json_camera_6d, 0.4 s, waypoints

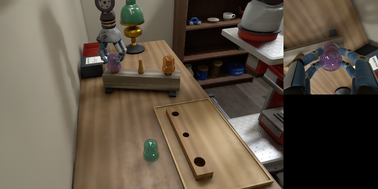R -129 -160 939, 5 81 59, -93 -19 33, 36, tips 19 -26 146, 18 26 145, -18 26 146, -18 -26 146. Base. Camera 566, -5 -81 -59
{"arm": {"position": [-0.129, -0.160, 0.939], "rotation": [-0.372, 0.561, -0.740, -0.927, -0.186, 0.325], "gripper": 0.036, "thumb": [0.019, -0.026, 0.146], "index": [0.018, 0.026, 0.145], "middle": [-0.018, 0.026, 0.146], "ring": [-0.018, -0.026, 0.146]}, "base": [0.000, 0.000, 0.000]}

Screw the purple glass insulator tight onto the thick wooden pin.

{"arm": {"position": [-0.129, -0.160, 0.939], "rotation": [-0.935, 0.242, -0.260, -0.352, -0.539, 0.765], "gripper": 0.021, "thumb": [0.019, -0.006, 0.138], "index": [0.018, -0.001, 0.135], "middle": [-0.018, -0.004, 0.134], "ring": [-0.018, 0.003, 0.134]}, "base": [0.000, 0.000, 0.000]}
